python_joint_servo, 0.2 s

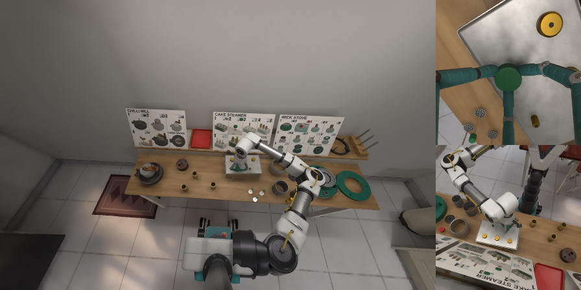R joints 78 42 -79 101 -100 94 -66, 491 -119 116, 0 0 -100, 56 -83 0, 29, tips 0 -21 198, 18 11 199, -18 11 198. Torso joints 367. Base. Camera 72 -4 1078, 54 3 -84, 5 -100 0
arm.servo_j([1.368, 0.731, -1.380, 1.769, -1.741, 1.638, -1.154])
arm.gripper.move(0.029)
arm.move_thumb(0.000, -0.021, 0.198)
arm.move_index(0.018, 0.011, 0.199)
arm.move_middle(-0.018, 0.011, 0.198)
torso.move(0.367)
base.move(0.000, 0.000, 0.000)

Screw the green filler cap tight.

arm.servo_j([1.364, 0.728, -1.376, 1.768, -1.746, 1.643, -1.050])
arm.gripper.move(0.015)
arm.move_thumb(0.000, -0.003, 0.192)
arm.move_index(-0.005, -0.003, 0.190)
arm.move_middle(0.004, -0.005, 0.189)
